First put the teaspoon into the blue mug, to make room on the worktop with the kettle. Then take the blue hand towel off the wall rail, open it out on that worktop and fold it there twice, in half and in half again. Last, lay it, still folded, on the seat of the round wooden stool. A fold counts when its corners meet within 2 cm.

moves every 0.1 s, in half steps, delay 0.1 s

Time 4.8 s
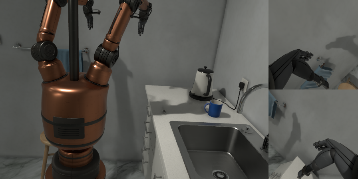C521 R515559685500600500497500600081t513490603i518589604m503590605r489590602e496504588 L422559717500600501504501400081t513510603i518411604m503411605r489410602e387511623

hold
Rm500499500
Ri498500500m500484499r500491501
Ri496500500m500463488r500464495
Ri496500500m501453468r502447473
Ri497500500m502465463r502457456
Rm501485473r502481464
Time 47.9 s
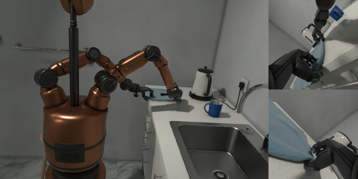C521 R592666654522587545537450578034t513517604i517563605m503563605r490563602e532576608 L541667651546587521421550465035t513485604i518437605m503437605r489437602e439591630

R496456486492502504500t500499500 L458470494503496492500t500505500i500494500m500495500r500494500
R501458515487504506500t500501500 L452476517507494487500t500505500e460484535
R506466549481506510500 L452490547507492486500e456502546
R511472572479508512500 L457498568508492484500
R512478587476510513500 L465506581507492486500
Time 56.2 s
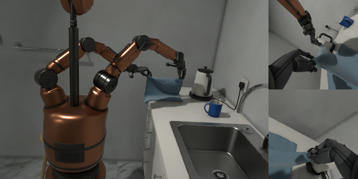C521 R597632666507599513551485585000t511537603i518535603m501544607r490538602e516562615 L537632663555580524418557493000t516451600i518442605m504469601r489458603e429574627

R505490394510494495500 L503490399507532517500
R505502396508494494500 L503502401507532517500
R506512398508494494500 L505514402505530517500
R505524400508494494500 L503524408503528516500m500503498
R507532403510496495500 L503534408504528514500
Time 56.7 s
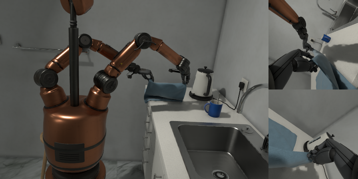C521 R598632642510597521546476586000t511537603i518535603m501544608r490538602e517558604 L539633639548587515412545518000t516450600i518442605m504469601r489458603e426573630

R505540406510496495500 L501538411505528515500
R506542409508494494500 L501542411505526515500e515556531
R506544411508494494500 L503542414504526514500e521554518
R507544413508496494500 L502544416504524512500e528548505
R506544417506498496500t507532480 L501546418502522511500e529544497
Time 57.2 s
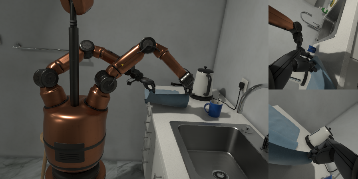C521 R599643617513595530541467585000t511537603i518535603m501544608r490538602e525564598 L540644616539592509414532540000t516450600i518442605m504469601r489458603e429584636

R506544422506496496500 L500546422502522511500
R507544426506496496500 L500544428502520511500
R507544431506498496500 L500544432503518510500
R506540434506498496500 L498544434503518510500
R507538439506498496500 L497542435501516509500
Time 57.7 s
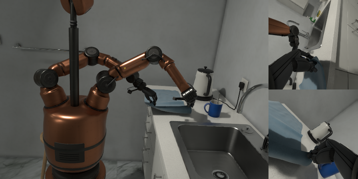C521 R600656597514592535537462585000t511537603i518536603m501544608r490538602e535576592 L541656596531595506420523556000t516450600i517442605m504469601r489458603e438594633

R507534443506498496500 L497538442502512507500
R508530446 L498534444502510507500
R507526450503500497500 L497530448500508506500
R507524456 L496528452501508504500
R506514470501500496500m503483490 L495520466
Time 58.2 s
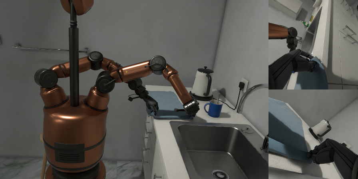C521 R601665581515591539536458584000t511537603i518536603m501544608r490538602e542590581 L542666580527596505425518563000t516450600i517442605m504469601r489458603e446600624

R507504487
hold
R505498504
hold
hold
hold
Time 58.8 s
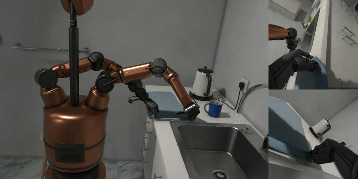C521 R601666579516591539535458584000t512538603i518536603m503545608r490538602e543591580 L542666578527596505425518564000t516450600i517442605m504469601r489458603e447600623

hold
hold
hold
hold
Rt505529483i497486491m501484491r500502500 Lt501483488i500521493m500501499r500499500
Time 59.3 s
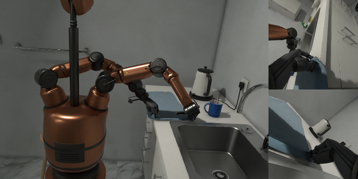C521 R601666579516591539535458584000t512538603i518536603m503545608r490538602e543591580 L542666578527596505425518564000t516450600i517442605m504469601r489458603e447600623

Rt503513493i499498498m500496495r499510501 Lt499498497i500513496m499490502r500492501
Rt501491500i501514502m500510498r499518501 Lt497522504i501501499m499479504r500486500
Rt501479501i500524502m500516498r499521500 Lt498529505i501496500m499469506r500484500
Rt502476502m501513498r501516500 Lt498531504i502497500m500476503r501489499
Rt501483501i499521500m501511499r501508499 Li501495500m500487500r501491499
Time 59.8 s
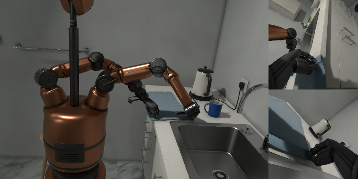C521 R602666580516591539535458584016t512526604i518552605m503557606r489557603e543591580 L542667578526596505425517564016t514471604i517440605m503445606r489444603e447600623

Rt500494501i499508500m500504500r501504499 Lt499509500i501497500m500496499
Rt500498500i500502500
Li500498500
Rt500498500
Ri500499500 Le499514508
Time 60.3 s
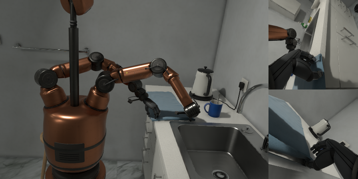C521 R602666580517591539535458584033t513517604i518563605m503563606r490563602e543591580 L542667578526596505425517564035t513485604i518436605m503437605r490437602e447600623

Li500500501e498530516
Rt500497500 L500500500e498538518
Li500501500e498544518
L499500497e498548516
R500496494t500497501 L498496495i500501500e495544515
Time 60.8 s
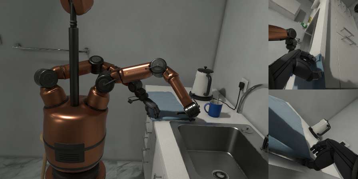C521 R602666580517591539535458584033t513517604i518563605m503563606r490563602e543591580 L542667578526596505425517564035t513485604i518436606m503437605r490437602e446610628

R502484477 L494484481498502499500e498520506
R500470464497500501500 L489470471493502495500e495502507
R494456475495502502500t500499500 L484470480484502490500e484498522
R485446499492504504500t500501500 L482476498477502486500
R476446527488504504500t500502500 L480480514469502481500
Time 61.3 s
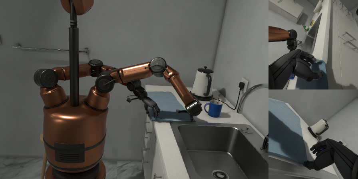C521 R601658574516592536536461584036t513514605i518563605m503563606r490563602e540585580 L539661574531595497427526563035t513485604i518437606m503437605r490437602e442613633

R472454550487506506500 L481486525464502477500
R467462571487506508500 L480490533462502476500
R463472587487504506500 L480490540464500477500e444574546
R461486599488504504500 L478490552468494476500e439570540
R461498605490502505500 L476496562473488480500e439556536
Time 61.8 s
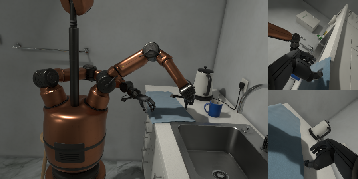C521 R593649589513596526542471586034t513516605i518563605m503563606r490563602e530569590 L535658580549582470436557552035t513485604i518437606m503437605r490437602e431627645

R460502609492502506500 L476500574482482485500e445490536
R462506609492502506500 L474504586489474488500e455430537
R462504609490502505500 L472502598494468492500e462408531
R459504611490502505500 L473504607496464494500e461424520
R460504609492502506500 L474504610498462495500
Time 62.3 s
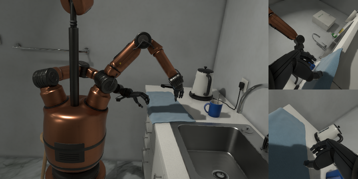C521 R582650618508598516545482587034t513516605i518563605m503563606r490563602e516556597 L528657602566569470438573529035t513485604i518437606m503437605r490437602e416621654

R461504611492502504500 L472506609499462496500
R461504611490502503500 L475506608499462497500
R461506611490504505500 L478506605499464497500t500505501i500494500m500494500r500494500
R462510608492504504500 L483506604500464500500
R464514604494502504500 L487506604499464502500
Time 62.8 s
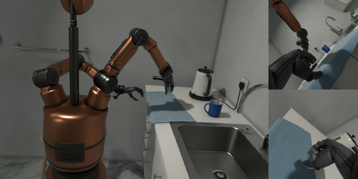C521 R569652651504600506548493587034t513516605i518563605m503563606r490563602e510553604 L520659635576565497435576503040t513487605i518434606m503434605r490434602e405610658

R467518601494500504500 L490504602501466503500t500502500
R467524599495500502500 L492506601501466504500
R471530594495502502500 L494504602499466504500
R475532582495500502500 L495506600499466504500
R485520548 L495504600501466504500e510494495
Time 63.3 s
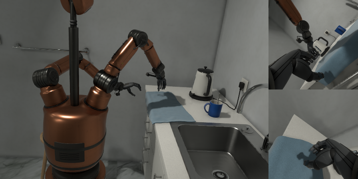C521 R561658676500600501550499587034t513516605i518563605m503563606r490563602e510558617 L518660662572567518435574483046t512490605i518431606m503431605r490431602e404607658

L495504600501466504500e510498495
L495504598501466504500e517500493
L496504590501468504500
L497502552499480504500
L499500515
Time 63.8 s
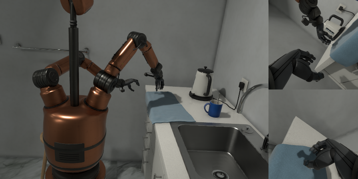C521 R559661682500600500549500587034t513516605i518563605m503563606r490563602e509561622 L516662690560570539441571462046t512490605i518431606m503431605r490431602e408607657

L500498500
hold
R500504500
R499520502e519510494
R499534502
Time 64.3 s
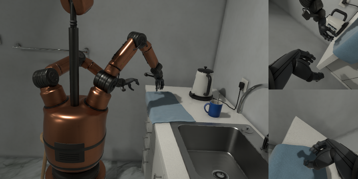C521 R559661682500600500549500587034t513516605i518563605m503563606r490563602e509561622 L515662692558571540441571460046t512490605i518431606m503431605r490431602e409606656

R500536500
R501530504
R509514518500504500500e514518507
R517506529500506500500m500501500
R523506536500508500500t500501499
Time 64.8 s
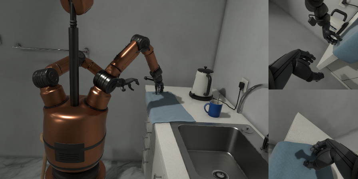C521 R560668684500600500551500586034t512515605i518562605m503562605r490563602e515567623 L515662691558571540441571460046t512490605i518431606m503431605r490431602e409606656

R523506538500508500500
R522506540500506500500t501503499i500502500
R523504538500506500500t501503500m500503501
R523504538500506500500t501503500
R520504534500506500500i500502501
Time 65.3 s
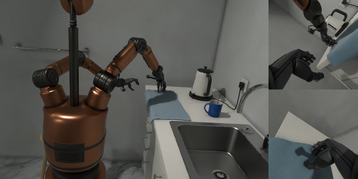C521 R565668693500600500556500583034t512515604i518562605m503561605r490563602e510571634 L515662691558571540441571460046t512490605i518431606m503431605r490431602e409606656

R512504521i500502501
Rt500502500
hold
Rm500502501
hold
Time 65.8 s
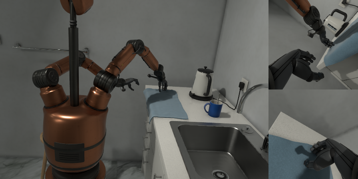C521 R568668697500600500558499582033t513517604i518563606m503562605r490563602e508575640 L515662691558571540441571460046t512490605i518431606m503431605r490431602e409606656

hold
hold
R508504501m501502501
R516504502t500501501
R523504500
R523500495i500501500m500502500
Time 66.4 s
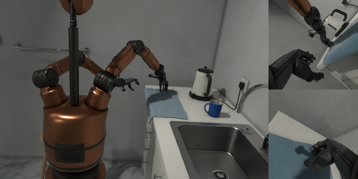C521 R571668698501600500558499582034t513517605i518563606m504563606r490563602e508577641 L515662692558571540441571460046t512490605i518431606m503431605r490431602e409606656

R515480482t499500500e505488487
R510458465500498500500m499501500e503464467
R510452442503496499500i500499500m499499500
R511462419503494499500t500499500
R512474400503490499500m500498500
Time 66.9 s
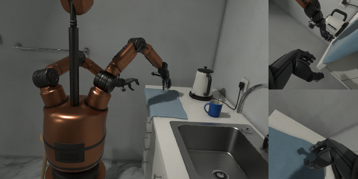C521 R574660688501600501556498583034t512517605i518564606m503564606r490563602e510571634 L515662692558571540441571460046t512490605i518431606m503431605r490431602e409606656

R512482392503488499500
R515486384503486499500
R514490380503486499500
R515494378503486499500
R513498377503486499500
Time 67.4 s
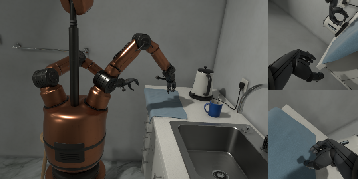C521 R579656654503600505545495589034t513516605i518563606m503562606r490563602e516560610 L515662692558571540441571460046t512490605i518431606m503431605r490431602e409606656

R513500377500484500500
R514502380500484500500
R514504382500486500500
R512506381499486502500
R512508388497486501500
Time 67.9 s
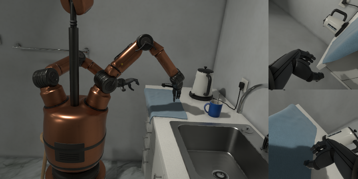C521 R583657622502600506532494595034t513516605i518563606m503562606r490563602e521561601 L515662692558571540441571460046t512490605i518431606m503431605r490431602e409606656

R512512394496486501500
R510518404492488504500
R508522416490490503500
R505516451493494502500
hold
